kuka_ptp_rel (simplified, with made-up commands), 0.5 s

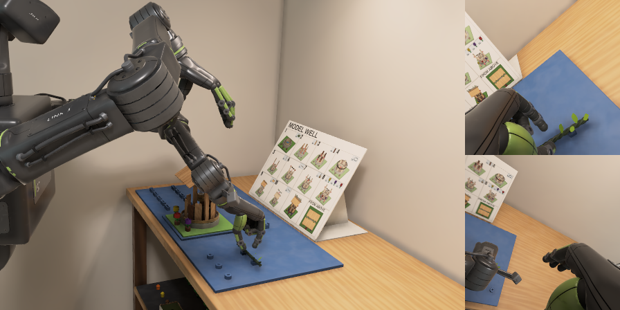R joints 117 15 -73 99 -98 105 -99, 426 8 393, 0 0 -100, 100 0 0, 96, tips 15 -12 123, 21 106 124, 4 106 125, -13 107 122, -28 104 102. L joints 92 26 -112 94 47 -70 100, 570 114 50, 5 1 -100, -96 -28 -5, 7, tips 15 -31 123, 15 -62 125, 7 -44 73, -10 -40 65, -21 -39 58. Torso joints 407. Base. Camera 330 -1023 601, 16 95 -26, 99 -15 4

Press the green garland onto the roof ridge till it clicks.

L: PTP_REL {A1 -2.02, A2 -0.28, A3 -0.46, A4 -0.94, A5 -1.99, A6 0.89, A7 0.92}
L: GRIP(9.3)
L: SET_thumb({thumb_x -0.1, thumb_y 4.1, thumb_z 2.4})
L: SET_index({index_x -0.2, index_y -4.1, index_z 1.3})
L: SET_middle({middle_x 0.1, middle_y -0.2, middle_z 3.0})
L: SET_ring({ring_x 0.0, ring_y 0.1, ring_z 2.1})
L: SET_little({little_x 0.4, little_y -0.3, little_z 1.4})
